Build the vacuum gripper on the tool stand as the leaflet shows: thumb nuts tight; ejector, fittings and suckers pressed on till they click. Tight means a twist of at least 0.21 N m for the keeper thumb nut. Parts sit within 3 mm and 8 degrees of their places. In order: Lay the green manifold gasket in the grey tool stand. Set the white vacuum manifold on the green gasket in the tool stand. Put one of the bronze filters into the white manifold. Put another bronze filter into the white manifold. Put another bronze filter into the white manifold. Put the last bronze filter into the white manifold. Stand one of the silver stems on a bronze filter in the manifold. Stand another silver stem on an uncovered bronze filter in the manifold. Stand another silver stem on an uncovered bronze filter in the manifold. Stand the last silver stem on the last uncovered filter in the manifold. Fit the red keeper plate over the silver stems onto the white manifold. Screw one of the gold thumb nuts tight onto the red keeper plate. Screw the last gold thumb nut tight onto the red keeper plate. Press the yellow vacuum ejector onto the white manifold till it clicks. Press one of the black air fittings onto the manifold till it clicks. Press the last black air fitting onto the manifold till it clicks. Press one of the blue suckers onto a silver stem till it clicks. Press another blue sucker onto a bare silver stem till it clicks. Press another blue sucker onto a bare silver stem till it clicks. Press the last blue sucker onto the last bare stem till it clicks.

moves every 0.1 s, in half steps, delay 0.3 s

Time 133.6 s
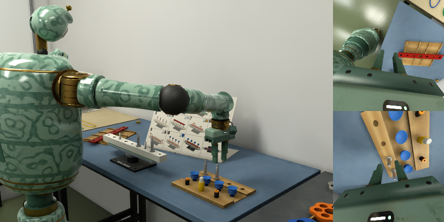C513 R548626579500600500419500442034e504554523 L373592690500600500561500579026e301548696

R490538513
R495542504
R498540499
R500530500
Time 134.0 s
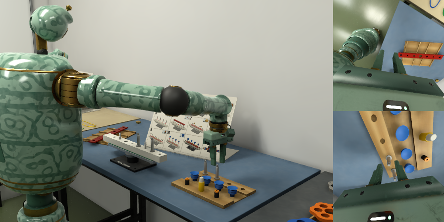C513 R547630582500600500419500441034e505556524 L373592690500600500561500579026e301548696

R500518500
R500508500500500500500
hold
hold
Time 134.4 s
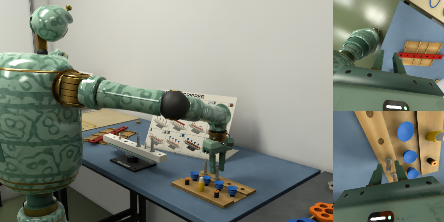C513 R546638582500600500419500442034e505559526 L373592690500600500561500579026e301548696

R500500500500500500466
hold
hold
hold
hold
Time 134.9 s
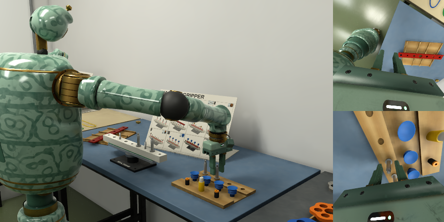C513 R546639582500600500419500442029e505560527 L373592690500600500561500579026e301548696

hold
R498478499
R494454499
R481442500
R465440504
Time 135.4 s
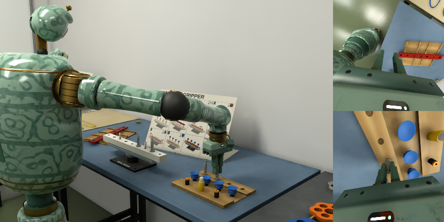C513 R546639582500600500419500442011e505560527 L373592690500600500561500579026e301548696

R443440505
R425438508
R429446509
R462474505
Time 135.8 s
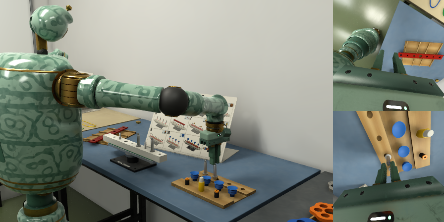C513 R542627582500600500419500442004e504555522 L373592690500600500561500579026e301548696

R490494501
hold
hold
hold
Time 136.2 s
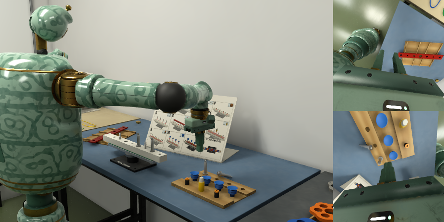C513 R530617584501600500419501442000e502551517 L373592690500600500561500579026e301548696

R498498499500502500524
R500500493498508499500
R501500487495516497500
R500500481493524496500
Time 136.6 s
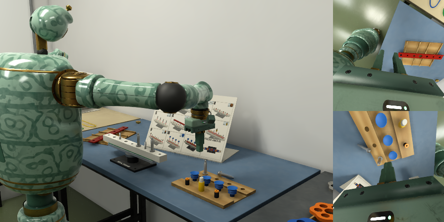C513 R530617584500600500419500442000e502551517 L373592690500600500561500579026e301548696

R500498477490532497500
R500498472490536497500
R500500472489536495500
R498500473488536497500
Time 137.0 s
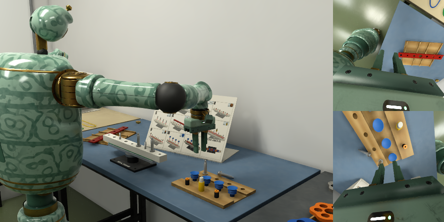C513 R530617581502600496413500451024e502551516 L373592690500600500561500579026e301548696

R499498474489536498500
R499498474488534500500
R498500473489534503500
R498500473489536503500
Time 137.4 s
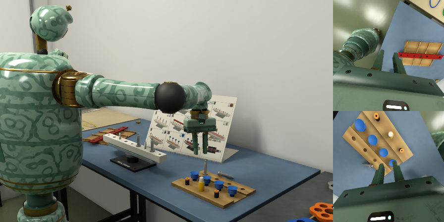C513 R530617575502599488403499477024e502551515 L373592690500600500561500579026e301548696

R496498472489536503500
R495498474489536503500
R497498475487536502500
R497498475487534502500
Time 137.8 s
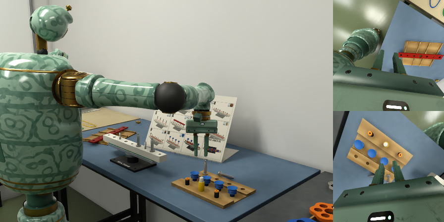C513 R530617569497598479400498505024e502551515 L373592690500600500561500579026e301548696

R497498475489534503500
R497500475489536503500
R495500474489536503500
R494498475489534503500
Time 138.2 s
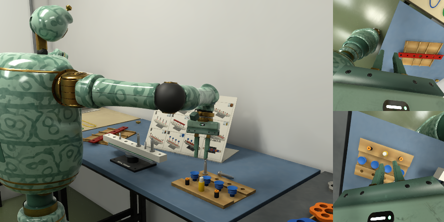C513 R529616564489596473405498532024e502551515 L373592690500600500561500579026e301548696

R496498476490534505500
R496498476490536508500
R495498478492536509500
R495498478493534508500
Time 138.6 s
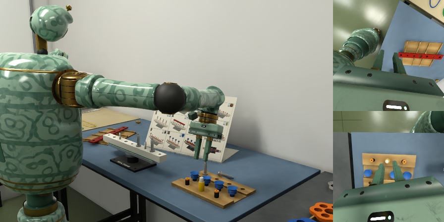C513 R528616558479593470418500557024e501551514 L373592690500600500561500579026e301548696

R496498479494532506500
R496500484494526506500
R497500489495518504500
R499500495
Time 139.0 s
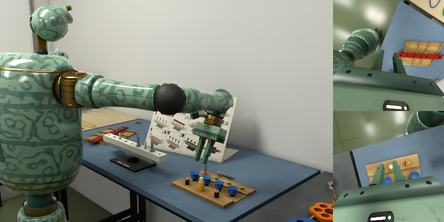C513 R527616554466590471434499575024e501552513 L373592690500600500561500579026e301548696

hold
R498498499500500500500
hold
hold
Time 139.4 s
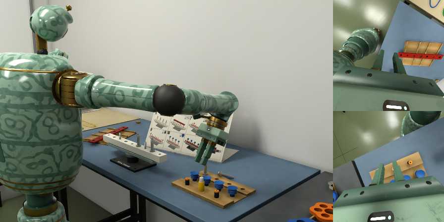C513 R527616551458587474448500585024e501553513 L373592690500600500561500579026e301548696

hold
B501499502
B505497506
B511494513
B516491519
B521489525
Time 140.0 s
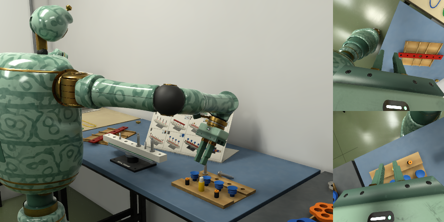C513 R527616551459587474448500585024e501552513 L373592690500600500561500580026e301548696

B524487529
B526486532
B528485533
B528485533
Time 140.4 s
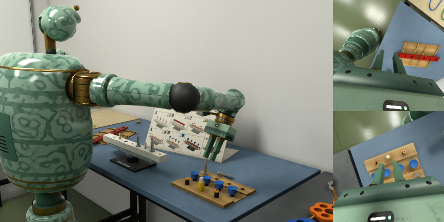C513 R537616563460587471442500581024e512552522 L374592692500600500555500583026e302548694

B526486531
B523487528
B520489524
B515492518
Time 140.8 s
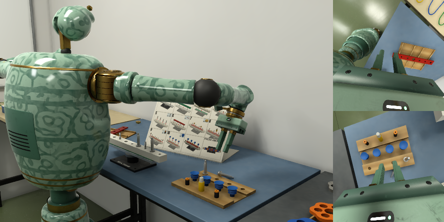C513 R552616583463587467434500575024e530552539 L376592695500600500547500589026e304548689

B509495511
B504497505
hold
hold
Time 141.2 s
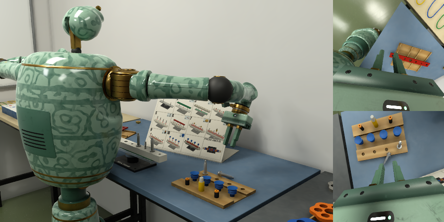C513 R559616597465587465429500571024e542552553 L377592697500600500541500591026e306548686

R500500500
hold
hold
hold
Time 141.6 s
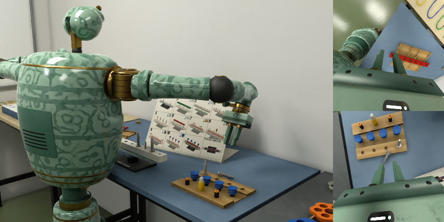C513 R560616598466587465429500570024e544552555 L377592697500600500540500592026e306548686

R500504494499508501500
R500510489496518504500
R501516484496526507500
R500520483496530507500
R501522482494534508500
